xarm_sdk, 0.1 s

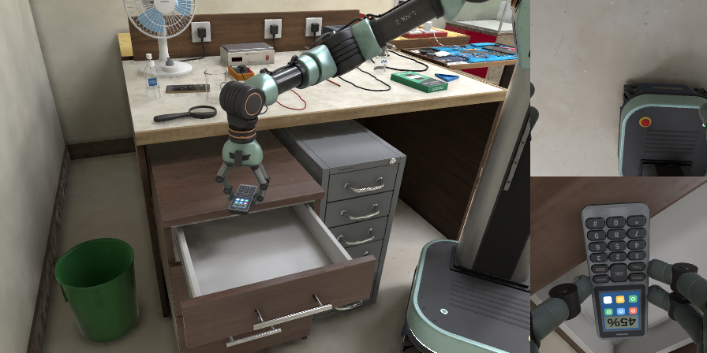R 407 -629 155, 0 0 -100, -25 97 0, 41, tips 0 -29 145, 12 30 146, -12 30 146. L 432 237 172, 0 0 -100, 0 -100 0, 126, tips 0 75 145, 12 -74 147, -12 -74 147. Camera 1111 -244 660, -79 -37 -49, -43 90 2
right.set_servo_cartesian([406.7, -629.3, 155.3, 180.0, -0.1, -165.3])
right.set_gripper_position(278)
right.move_thumb(0.0, -28.7, 145.1)
right.move_index(11.5, 29.6, 146.3)
right.move_middle(-11.5, 29.6, 146.2)
left.set_servo_cartesian([431.7, 236.7, 171.9, -179.9, 0.1, 0.0])
left.set_gripper_position(850)
left.move_thumb(0.0, 75.2, 145.4)
left.move_index(11.5, -74.1, 146.5)
left.move_middle(-11.5, -74.1, 146.5)

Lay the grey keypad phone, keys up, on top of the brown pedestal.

right.set_servo_cartesian([375.5, -674.7, 155.6, 179.9, -0.1, -172.8])
right.set_gripper_position(177)
right.move_thumb(0.0, -7.2, 138.2)
right.move_index(11.5, 12.7, 142.3)
right.move_middle(-11.5, 12.8, 142.2)
left.set_servo_cartesian([432.1, 236.9, 171.6, -179.9, 0.1, 0.0])
